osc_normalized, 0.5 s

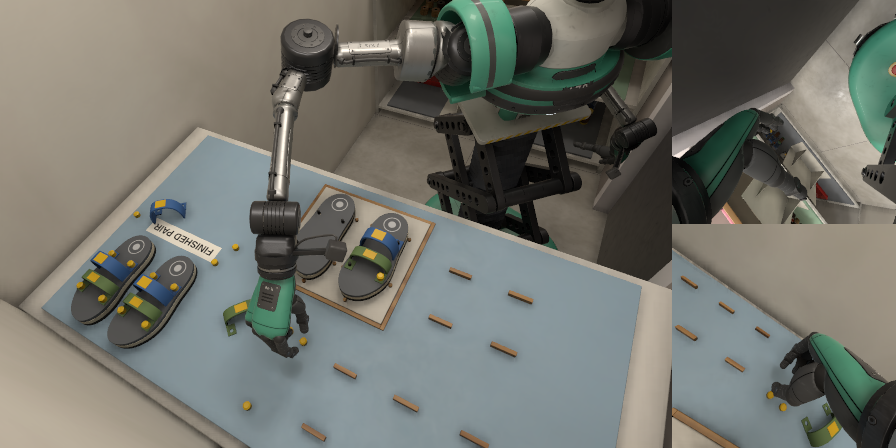R 443 -646 932, 10 14 -98, 81 -59 0, 13, tips 15 27 125, 15 66 125, 6 43 74, -10 40 66, -21 39 59. L 12 275 653, -77 -19 -61, -25 -78 57, 96, tips 15 12 123, 21 -106 124, 4 -106 125, -13 -107 122, -28 -104 102. Base. Camera 705 -572 1596, -58 5 -81, 23 97 -10

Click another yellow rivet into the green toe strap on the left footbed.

[0.089, -0.196, -0.029, 0.002, 0.003, -0.501, 0.72, 0.000, 0.000, 0.000, 0.000, 0.000, 0.000, 0.000, 0.000, 0.000, 0.000, 0.000, 0.000, 0.000, 0.000, 0.000, 0.000, 0.000, 0.000, 0.000, 0.000, 0.000, -1.00, 0.000, 0.000, 0.000, 0.000, 0.000, 0.000, 0.000, 0.000, 0.000, 0.000, 0.000, 0.000, 0.000, 0.000, 0.000, 0.000, 0.000, 0.000]
